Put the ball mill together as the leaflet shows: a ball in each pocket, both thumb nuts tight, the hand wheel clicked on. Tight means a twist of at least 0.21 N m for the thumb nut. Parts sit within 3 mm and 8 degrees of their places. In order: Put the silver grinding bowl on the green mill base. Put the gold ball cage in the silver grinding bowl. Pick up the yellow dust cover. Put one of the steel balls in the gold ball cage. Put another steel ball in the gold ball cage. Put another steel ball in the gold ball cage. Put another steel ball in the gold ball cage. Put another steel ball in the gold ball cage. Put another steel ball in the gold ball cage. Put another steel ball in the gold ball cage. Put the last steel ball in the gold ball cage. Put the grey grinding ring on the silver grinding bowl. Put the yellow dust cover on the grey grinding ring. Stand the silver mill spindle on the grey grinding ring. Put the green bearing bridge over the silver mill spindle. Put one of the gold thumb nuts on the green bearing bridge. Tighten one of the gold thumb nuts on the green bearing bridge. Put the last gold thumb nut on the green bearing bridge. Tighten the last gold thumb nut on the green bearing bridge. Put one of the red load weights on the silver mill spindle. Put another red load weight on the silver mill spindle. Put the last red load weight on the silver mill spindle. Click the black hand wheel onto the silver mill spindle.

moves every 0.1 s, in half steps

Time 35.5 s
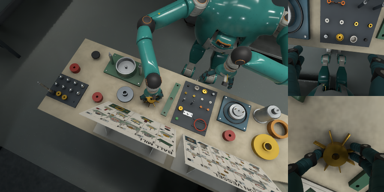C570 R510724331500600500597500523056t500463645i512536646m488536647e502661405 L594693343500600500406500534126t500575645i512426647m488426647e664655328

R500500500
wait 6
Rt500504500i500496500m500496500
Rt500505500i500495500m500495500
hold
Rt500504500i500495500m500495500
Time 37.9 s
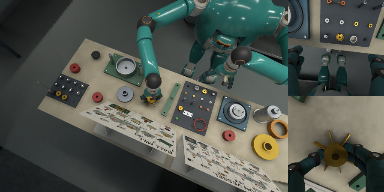C570 R510724331500600500597500523036t500471645i512522646m488526646e502661405 L594693343500600500406500534126t500575645i512426647m488426647e664655328

R500488500t500518495
R500484500t500520494i500484495m500483495
R500482500t500523493i500482494m500481495
R500480500t500524492i500481493m500480494
R500482500
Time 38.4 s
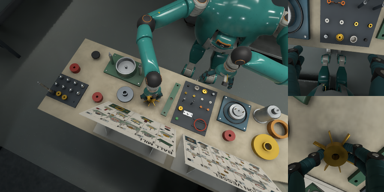C570 R510720331500600500597500523036t500471645i512521646m488526646e502660405 L594693343500600500406500534126t500575645i512426647m488426647e664655328

R500484500
R500488500
R500490500
R502492501
hold
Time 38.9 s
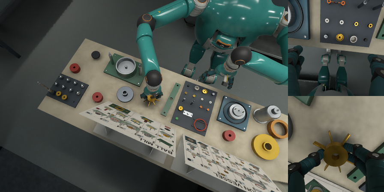C570 R510717331500600500597500523036t500471645i512521646m488526646e502659405 L594693343500600500406500534126t500575645i512426647m488426647e664655328

hold
hold
R497490501
R497480503
R494466504
R490456507
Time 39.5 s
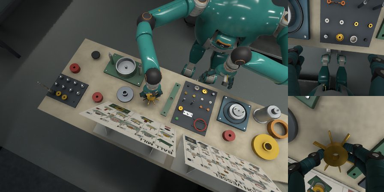C570 R510714332500600500597500523036t500471645i512521646m488526646e502657406 L594693343500600500406500534126t500575645i512426647m488426647e664655328

R482442511
R471436520
R457438526
R446446535
R437456541
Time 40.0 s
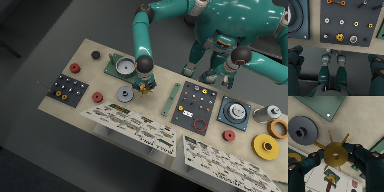C570 R499697339500600500597500523036t500471645i512521646m488526646e500651411 L594693343500600500406500534126t500575645i512426647m488426647e664655328

R432464546
R434472551
R439476555
R445482562
R452490570500502500500
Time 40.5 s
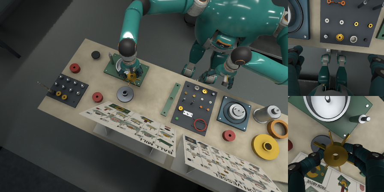C570 R482691354500600499597500523036t500471645i512521646m488526646e495648424 L594693343500600500406500534126t500575645i512426647m488426647e664655328

R460500576
R467506580500502500500
R470506579
R473510578500502500500
R478522567
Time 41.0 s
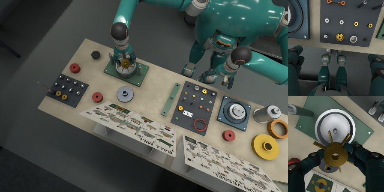C570 R474693373500600499598500521036t500471645i512521646m488526646e493646444 L594693343500600500406500534126t500575645i512426647m488426647e664655328

R482536553500502500500
R489544533
R496546514
R499542502
R499534502
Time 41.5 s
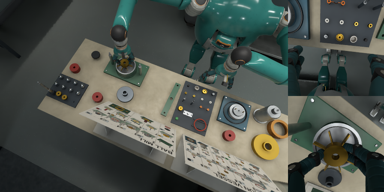C570 R472706381500600499598500521036t500471645i512521646m488526646e493646452 L594693343500600500406500534126t500575645i512426647m488426647e664655328

R500522500i500482494m500480493
R500512500
R500506500
hold
hold
hold
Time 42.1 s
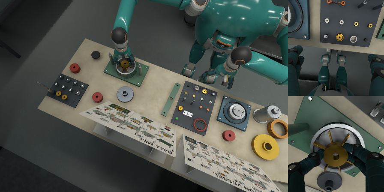C570 R471709381500600499598500521036t500471645i512521646m488526646e493647452 L594693343500600500406500534126t500575645i512426647m488426647e664655328

R504500502
R508502502500502500500
R506504501
R502506501
R502508501
